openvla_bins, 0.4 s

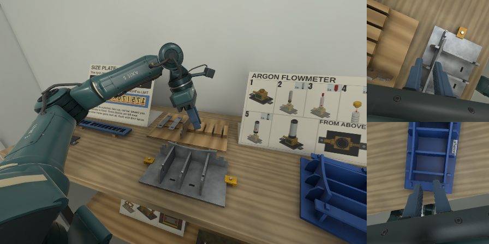R 378 89 237, 11 65 75, 95 15 -27, 20. L 44 4 461, 37 84 40, -14 47 -87, 20. Base. Head 34 28. Camera 367, 0 -88 -48

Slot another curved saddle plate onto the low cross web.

128 128 128 128 128 128 46 126 102 154 127 77 101 46 128 128 128 128 128
